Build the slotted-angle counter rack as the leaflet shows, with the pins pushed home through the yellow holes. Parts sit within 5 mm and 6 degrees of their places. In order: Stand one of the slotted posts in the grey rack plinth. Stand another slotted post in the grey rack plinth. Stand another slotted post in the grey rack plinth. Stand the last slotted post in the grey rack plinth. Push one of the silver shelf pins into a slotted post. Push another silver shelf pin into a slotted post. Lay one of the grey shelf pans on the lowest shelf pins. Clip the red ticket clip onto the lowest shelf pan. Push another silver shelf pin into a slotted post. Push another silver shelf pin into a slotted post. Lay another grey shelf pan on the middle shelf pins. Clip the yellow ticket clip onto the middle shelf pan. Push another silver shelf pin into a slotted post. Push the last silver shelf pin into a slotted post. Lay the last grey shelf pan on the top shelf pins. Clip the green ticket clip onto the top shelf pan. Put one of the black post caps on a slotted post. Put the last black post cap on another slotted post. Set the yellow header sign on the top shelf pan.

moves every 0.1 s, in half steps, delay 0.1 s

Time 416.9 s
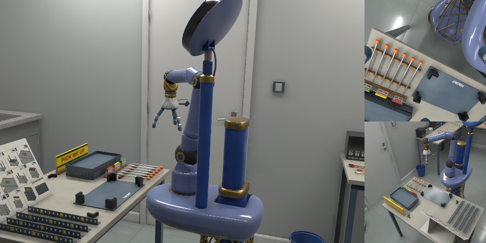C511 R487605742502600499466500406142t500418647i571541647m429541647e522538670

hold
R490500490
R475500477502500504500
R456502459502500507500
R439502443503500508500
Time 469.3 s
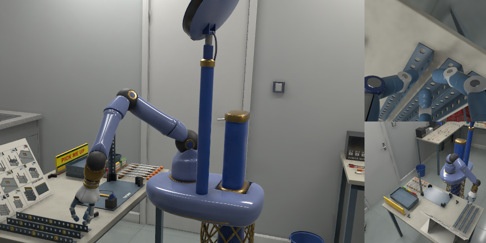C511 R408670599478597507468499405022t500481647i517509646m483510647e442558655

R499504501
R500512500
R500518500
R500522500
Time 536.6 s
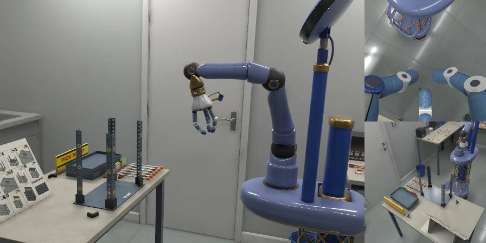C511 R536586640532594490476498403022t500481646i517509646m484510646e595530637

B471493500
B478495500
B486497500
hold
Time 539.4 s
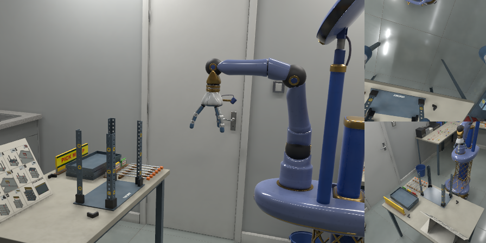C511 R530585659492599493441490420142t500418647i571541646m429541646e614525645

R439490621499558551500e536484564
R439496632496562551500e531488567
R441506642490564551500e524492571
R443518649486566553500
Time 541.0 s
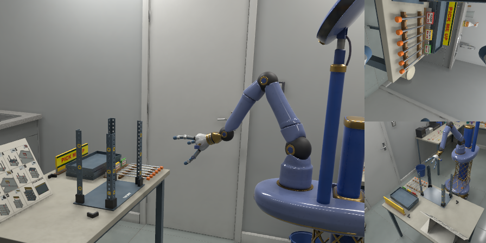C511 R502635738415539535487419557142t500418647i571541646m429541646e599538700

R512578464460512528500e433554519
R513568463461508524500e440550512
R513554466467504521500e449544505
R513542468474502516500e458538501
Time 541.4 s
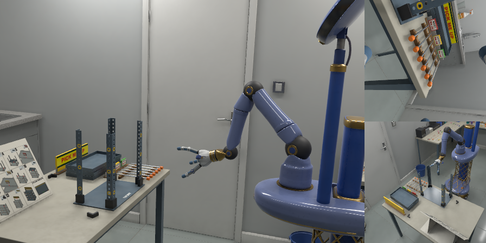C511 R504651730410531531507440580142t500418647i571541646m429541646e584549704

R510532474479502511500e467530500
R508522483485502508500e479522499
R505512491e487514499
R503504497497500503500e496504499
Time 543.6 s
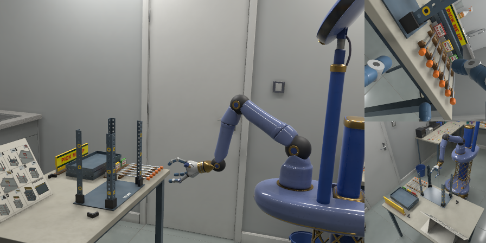C511 R486664732408528528512454588077t500447647i538521647m463521647e568568706

R466512512t500510500i489494500m511494500
R466512512t500512500i489494500m511494500
R466514510t500512500i489494500m511494500
R465512511t500512500i490494500m510494500
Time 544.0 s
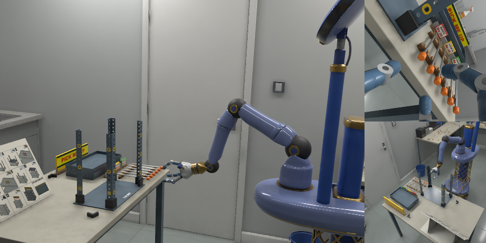C511 R478667734408528528512454588049t500460647i525515647m475514647e566573706

R465512511t500512500i495497500m505497500
R465512511t500512500i496498500m504498500
R468512511t500512500
R473508508t500507497i489493495m511494495
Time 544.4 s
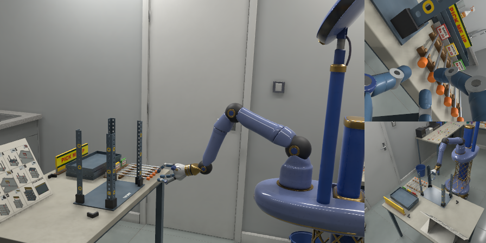C511 R470670736408528528512453588028t500475647i518510647m482510647e563579706

R482506505t500502500i499499500m501499500
R490502502t500502500
hold
hold
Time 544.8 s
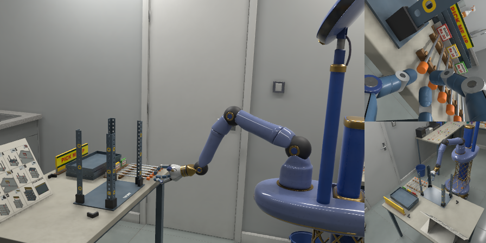C511 R467671737408528528512454588020t500480646i515508646m485509646e562581706

Ri501501500m499501500
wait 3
R501500501
hold
hold
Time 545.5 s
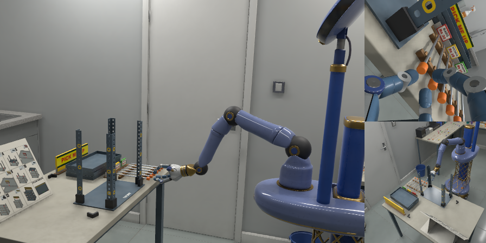C511 R467671738408528528512454588022t500481646i517510647m484510647e562581706

hold
R494502500
R490504502
R485506505
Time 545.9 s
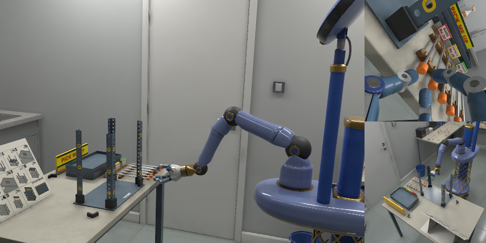C511 R466672738408528528512454588022t500481646i517510647m484510647e562582706

R479508505501500501500
R479510505
R480510506500500503500
R479508508
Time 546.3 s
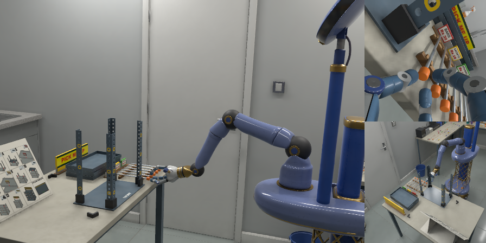C511 R462673739408527528513453587022t500481646i517510647m484510647e561585706

R479508508500500503500
R485508505
R489506503501500501500
hold
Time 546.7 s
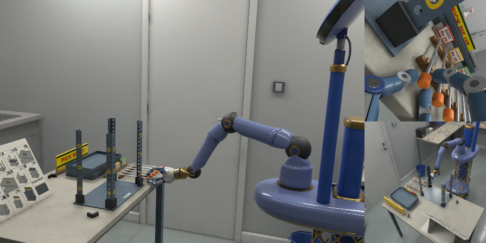C511 R457675740407525528513453587022t500481646i517510647m484510647e560591706

hold
hold
Rt500504500i496497500m504497500
hold
Rt500504500i495497500m504497500
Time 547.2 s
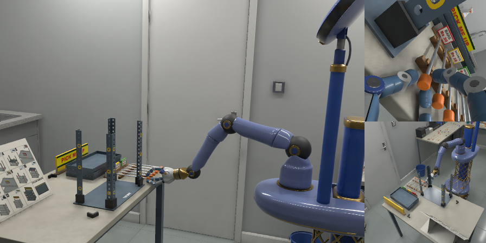C511 R457675740407525528513453587018t500483646i515509647m485509647e559591706

Rt500499500i495497500m500500499
Ri495498500m500500499
Rt500506497i493496496m509495495
Rt500518492i480489486m523487487
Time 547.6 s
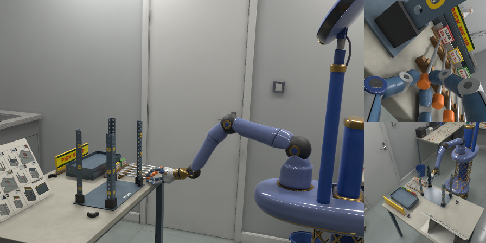C511 R457675740407525528514453587015t500482647i511506647m485509647e559591706

Rt500524487i474485478m529483479
Rm527483480
R500500500501500501500t500521488i475486480
R500498500502500504500i475487481
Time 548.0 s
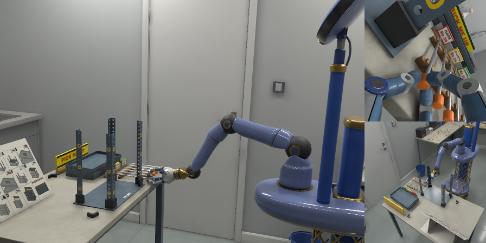C511 R457675740407525528514453587010t500485646i510505646m488508646e559591706

R500494500502500510500
R500492500503500514500
R500490500505500515500
R503492500506500517500
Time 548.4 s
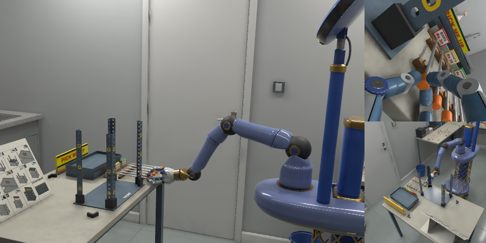C511 R457674740406519528517452586010t500485646i509505646m488508646e559593707

R503492500506500517500
R501490499506500517500t500524485i473485478m530481476
R504490498506500517500t500527483i470484474m532479472e496520496
R507486498505500515500t500529480i467482470m535477468
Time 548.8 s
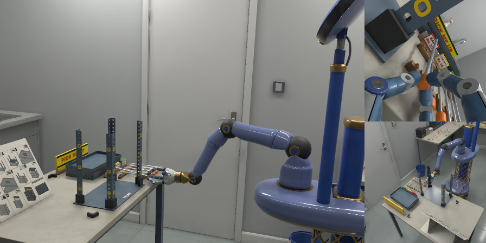C511 R458671740404504529523451584010t500486646i509505645m488508646e559598707

R508484497503500514500t500529481
R513480495502500510500
R517478494502500507500i468482471
R518476492503500506500
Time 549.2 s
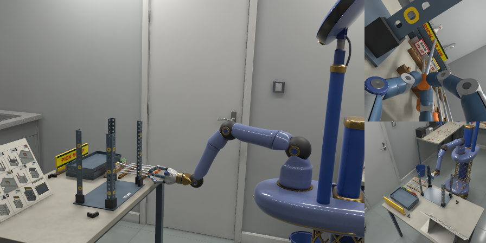C511 R460667739404496529527452583010t500486645i509505645m488509646e559597708

R515480495
R511484497502500504500
R507490498
hold
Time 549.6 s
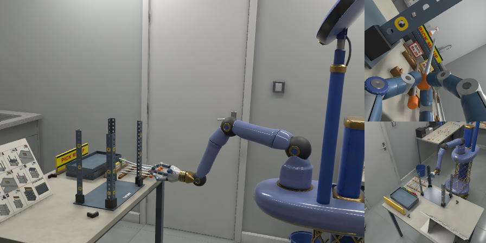C511 R463663738405493529529451583010t500486646i509505645m488509646e560595708

R500498500
hold
hold
R515498495i468483472m534476467
R534498488499500499500
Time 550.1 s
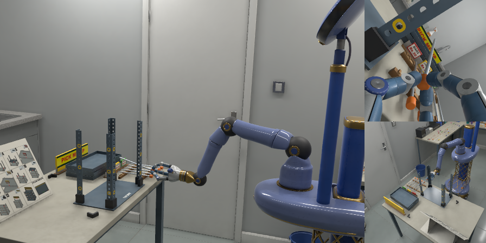C511 R465663738405492529529451582010t500486646i509505645m488508646e560593708

R552496480500500497500
R564494475500500497500
R570496472498500496500
R571496471498500496500
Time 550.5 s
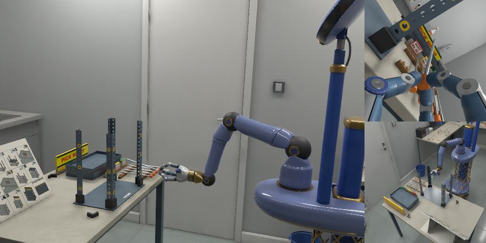C511 R476662734404495529528451583010t500486646i509505645m488508646e562588709

R570494472500500497500
R568494474500500497500
R567496472498500496500
R565494468
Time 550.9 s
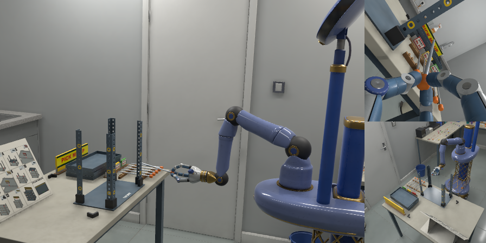C511 R492661728404499529526451583010t500486646i509505645m488508646e565581710

R552496456499500499500e497492492
R536500441i468484473m534475467
R520502429
R512502429
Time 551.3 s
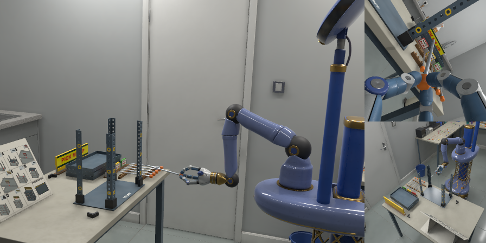C511 R503661715405501530525451584009t500486646i508505645m488508646e564579707

R505502442
R501502458
R501502476
hold
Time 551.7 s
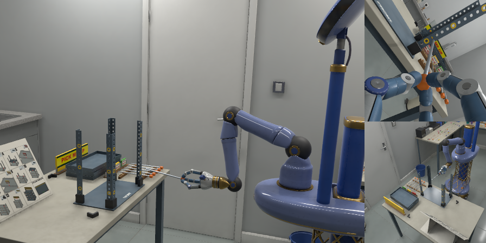C511 R503662705404501530525451584009t500486646i508505645m488508646e561581704

hold
Rt500529480i469484474m535475466
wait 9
Ri470485475m535474465
hold
R497498500500500497500
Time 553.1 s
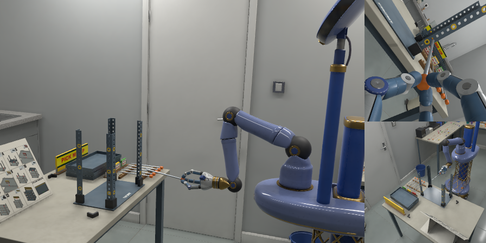C511 R503662705404501530525451584009t500486645i508505645m488508646e561581704

R493496502500500494500
R490496502497500492500
R487496502495502490500
R486494503497502489500
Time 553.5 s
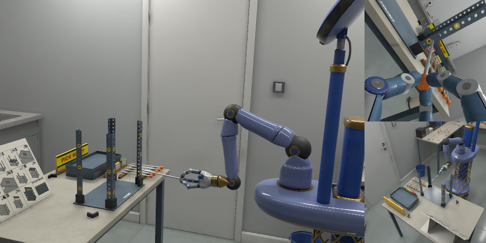C511 R501661705405507530523451584009t500486645i508505645m488508646e562576703

R486494503497502489500
R489494503495500490500
R492496503498500493500
R496498502498500496500
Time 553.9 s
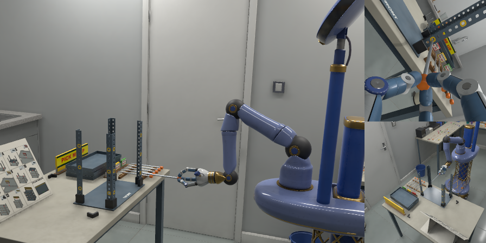C511 R499661706406514530520452585009t500486645i508505645m488508646e564572702

hold
hold
R499502499502500504500i470485476m535474464
R496502499
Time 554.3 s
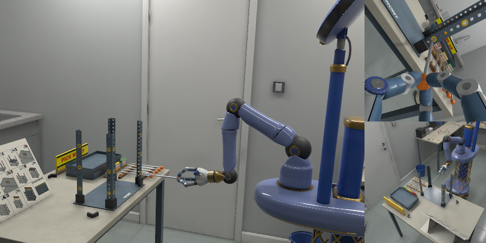C511 R498661706406514530520452585009t500486645i508505645m488508646e564571702

R492502503502500504500
R487500505
R483500506
R482500505
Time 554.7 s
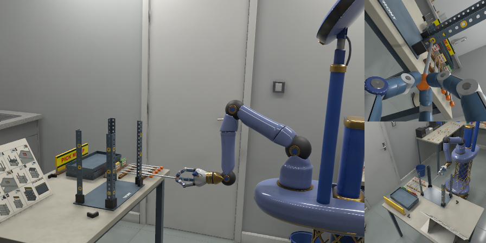C511 R495661707406512531521452585009t500486645i508505645m488508646e563573702

R489500503t500527482i473486480m533475467
Rt500522487i480491487m527477475
Ri480491488m527477476
hold
R499498501
R487498505
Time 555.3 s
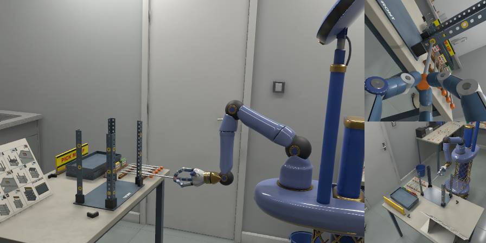C511 R494661707406512530521452585010t500486646i509506646m488508646e563573702

R472498509
R454500514
R441500519t500523486i478489485m529477473
R437500520t500526484i475487482m532475470
